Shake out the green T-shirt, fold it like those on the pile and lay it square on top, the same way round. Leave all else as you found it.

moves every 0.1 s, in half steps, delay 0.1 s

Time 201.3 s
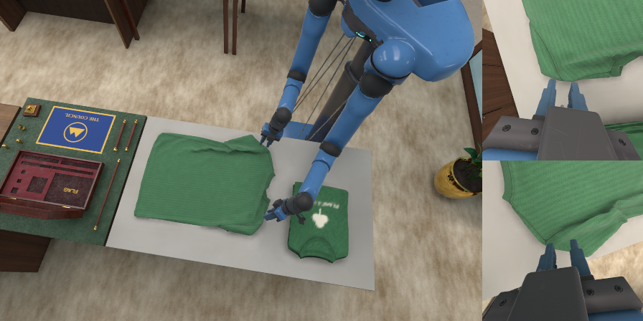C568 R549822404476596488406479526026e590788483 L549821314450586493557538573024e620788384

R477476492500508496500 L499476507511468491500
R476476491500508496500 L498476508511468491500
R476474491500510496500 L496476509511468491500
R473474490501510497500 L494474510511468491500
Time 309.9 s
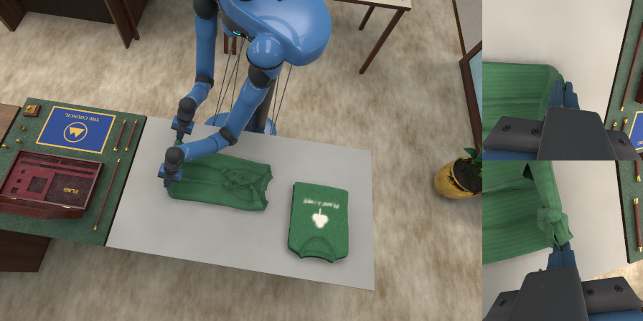C568 R445815405471593477406476522003e474804485 L436816346471593476405476522005e506802404

B467531500
B464533500
B463535500
B462536500
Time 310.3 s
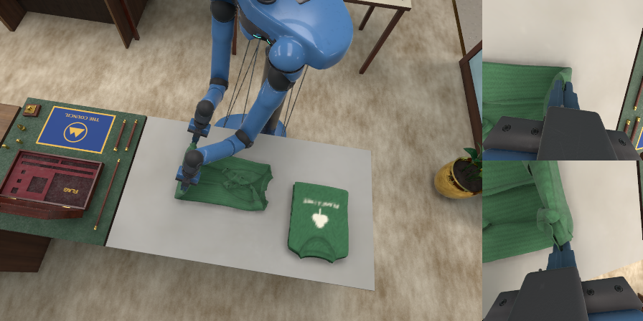C568 R465815402471593477406476522003e494804481 L456816343471593476405476522005e526802401

B461535501
B461534501
B463534500
B465533500
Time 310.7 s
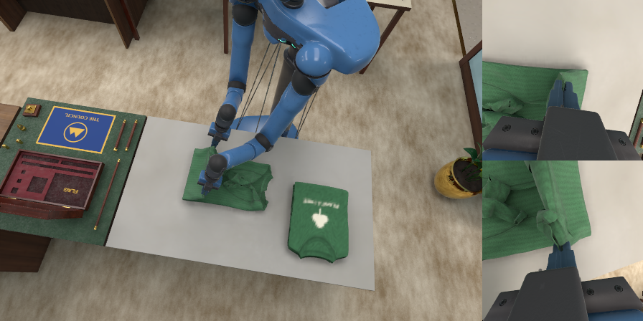C568 R491815397471593477406476522003e523804476 L483816338471593476405476522005e555802396

B468530500
B471527500
B474524500
B477521500
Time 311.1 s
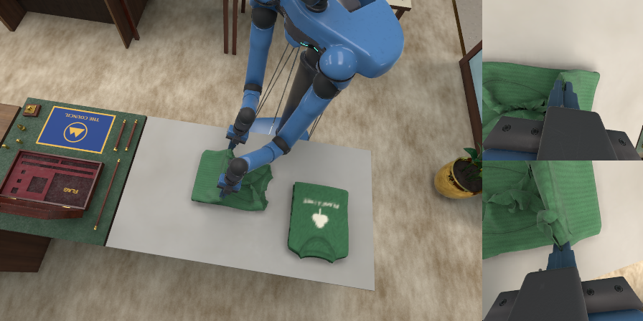C568 R510815393471593477406476522003e540804473 L501816334471593476405476522005e573802393

B482516500
B487512500
B492507500
hold
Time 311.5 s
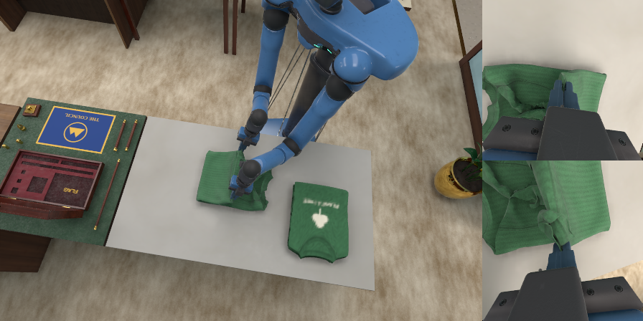C568 R520815392471593477406476522003e548804472 L511815333471593476406476522005e580802392

hold
hold
hold
hold
